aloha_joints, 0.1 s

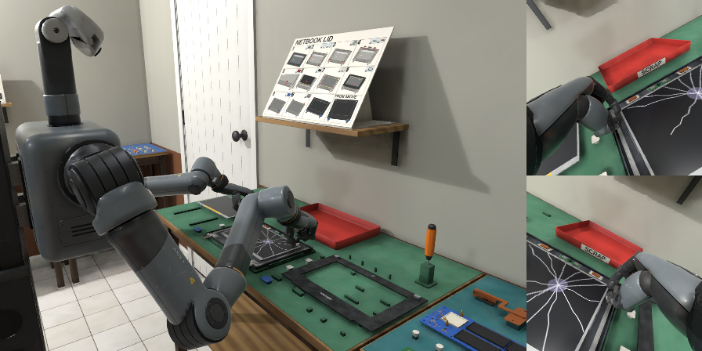R joints 16 27 -27 114 17 -68 42, 589 -101 34, 11 28 -96, 99 7 13, 0, tips 18 35 122, 24 56 123, 6 44 74, -13 40 65. L joints 18 49 -34 117 27 -57 54, 586 154 33, 12 -26 -96, -99 6 -13, 0, tips 17 -35 122, 24 -57 123, 6 -44 74, -13 -40 66. Torso joints 591. Base. Camera -61 -906 502, 54 80 -25, 83 -56 -2
[0.313, 0.855, -0.588, 2.050, 0.467, -1.003, 0.951, 0.00, 0.017, -0.035, 0.122, 0.024, -0.057, 0.123, 0.006, -0.044, 0.074, -0.013, -0.040, 0.066, 0.274, 0.464, -0.477, 1.990, 0.304, -1.185, 0.731, 0.00, 0.018, 0.035, 0.122, 0.024, 0.056, 0.123, 0.006, 0.044, 0.074, -0.013, 0.040, 0.065, 0.591, 0.000, 0.000, 0.000]

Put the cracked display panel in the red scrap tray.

[0.305, 0.842, -0.599, 2.035, 0.447, -0.987, 0.951, 0.05, 0.016, -0.031, 0.123, 0.024, -0.062, 0.125, 0.006, -0.044, 0.075, -0.013, -0.040, 0.066, 0.264, 0.459, -0.486, 1.975, 0.290, -1.161, 0.729, 0.05, 0.017, 0.031, 0.123, 0.025, 0.062, 0.125, 0.006, 0.044, 0.075, -0.013, 0.040, 0.067, 0.591, 0.000, 0.000, 0.000]
